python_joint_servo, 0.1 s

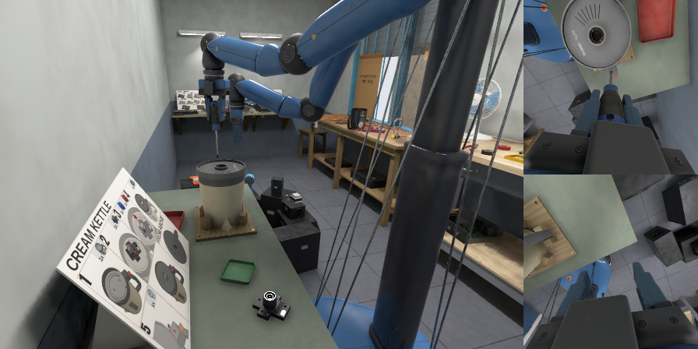R joints 29 13 99 0 -112 -21, 454 -420 244, 0 0 -100, -14 -99 0, 65. L joints -45 55 48 0 -103 113, 532 -233 362, 1 0 -100, 93 -38 1, 33. Torso joints 842. Base. Camera 480 739 507, -10 -93 -35, -99 11 1
right.servo_j([0.500, 0.233, 1.723, 0.002, -1.961, -0.362])
right.gripper.move(0.065)
left.servo_j([-0.782, 0.963, 0.834, -0.005, -1.794, 1.966])
left.gripper.move(0.033)
torso.move(0.842)
base.move(0.000, 0.000, 0.000)

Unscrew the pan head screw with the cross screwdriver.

right.servo_j([0.500, 0.236, 1.718, 0.002, -1.961, -0.362])
left.servo_j([-0.780, 0.961, 0.823, -0.004, -1.781, 2.191])
left.gripper.move(0.000)
